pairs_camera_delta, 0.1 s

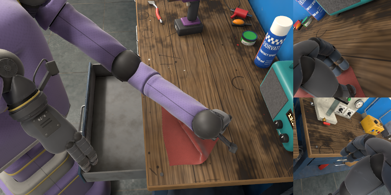R -152 103 515, 0 59 81, 75 54 -39, 83, tips 17 -11 104, 26 92 107, 7 92 107. L 224 110 791, 3 58 82, -59 67 -45, 28, tips 17 -19 105, 26 -62 106, 7 -62 106. Camera 1585, -1 -59 -81

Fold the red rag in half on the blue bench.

R: position x=+0 y=+0 z=+0 rotation rx=+0.0 ry=+0.1 rz=+0.0 | L: position x=+0 y=+4 z=+4 rotation rx=+0.0 ry=+0.1 rz=+0.0 grip=-1 thumb thumb_x=+0 thumb_y=+0 thumb_z=+0 index index_x=+0 index_y=+0 index_z=+0 middle middle_x=+0 middle_y=+0 middle_z=+0
